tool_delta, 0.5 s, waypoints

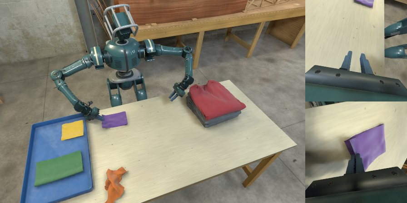R -396 1114 934, 61 79 10, 78 -61 13, 3. L 152 1032 1087, -61 77 -20, -30 0 95, 26. Base. Camera 1938, 0 70 71, 100 0 0

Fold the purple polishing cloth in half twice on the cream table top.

R500502500502500500511 L500500500
